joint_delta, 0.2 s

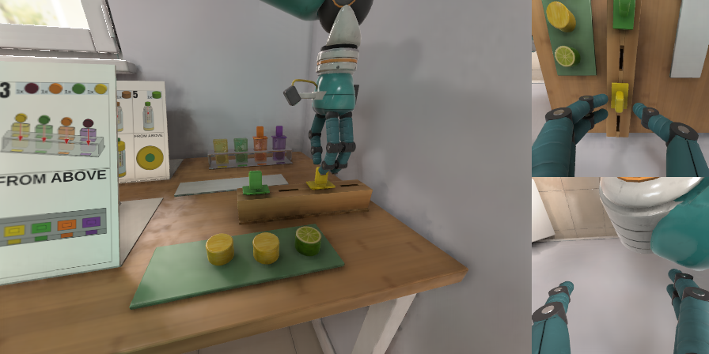R joints 160 -4 49 136 22 102 -7, 132 -310 431, 20 -9 -97, 44 90 1, 126, tips 0 -75 146, 12 74 147, -12 74 147. L joints 124 81 -110 118 -81 65 118, 446 258 106, 0 0 -100, 49 87 0, 34, tips 0 26 145, 12 -25 146, -12 -25 146. Torso joints 414. Base. Head 52 24. Camera 157 72 218, 57 72 -41, 78 -62 0

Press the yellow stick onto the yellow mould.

R501500500500500500500500i500500500m500500500 L479486487499477472513499t500500500i500500500m500500500 B500500500
